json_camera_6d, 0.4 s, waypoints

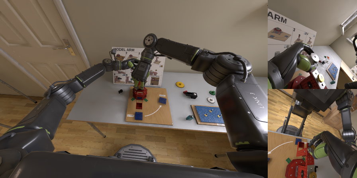R 44 -14 503, -1 65 76, -48 66 -58, 5, tips 21 38 122, 24 55 124, -1 62 124, -10 40 60, -21 40 55. L 53 -142 601, 88 47 -7, -42 70 -58, 32, tips 15 -23 124, 23 -70 125, 6 -70 125, -10 -43 56, -22 -42 51. Base. Head 5 50. Camera 1393, 0 -63 -77
{"right": {"position": [0.044, -0.014, 0.503], "rotation": [0.879, 0.369, -0.302, -0.477, 0.661, -0.579], "gripper": 0.005, "thumb": [0.021, 0.038, 0.122], "index": [0.024, 0.055, 0.124], "middle": [-0.001, 0.062, 0.124], "ring": [-0.010, 0.040, 0.060], "little": [-0.021, 0.040, 0.055]}, "left": {"position": [0.053, -0.142, 0.601], "rotation": [0.220, -0.537, -0.814, -0.419, 0.702, -0.576], "gripper": 0.032, "thumb": [0.015, -0.023, 0.124], "index": [0.023, -0.070, 0.125], "middle": [0.006, -0.070, 0.125], "ring": [-0.010, -0.043, 0.056], "little": [-0.022, -0.042, 0.051]}, "base": [0.000, 0.000, 0.000], "head": [0.083, 0.880]}

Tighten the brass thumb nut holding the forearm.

{"right": {"position": [0.042, -0.015, 0.503], "rotation": [0.702, 0.551, -0.451, -0.712, 0.523, -0.469], "gripper": 0.000, "thumb": [0.017, 0.070, 0.105], "index": [0.020, 0.039, 0.118], "middle": [0.005, 0.037, 0.112], "ring": [-0.010, 0.041, 0.057], "little": [-0.021, 0.041, 0.051]}, "left": {"position": [0.054, -0.142, 0.601], "rotation": [0.220, -0.537, -0.815, -0.419, 0.702, -0.575], "gripper": 0.017, "thumb": [0.017, -0.042, 0.119], "index": [0.023, -0.060, 0.123], "middle": [0.006, -0.060, 0.122], "ring": [-0.010, -0.043, 0.056], "little": [-0.021, -0.041, 0.052]}, "base": [0.000, 0.000, 0.000], "head": [0.081, 0.880]}
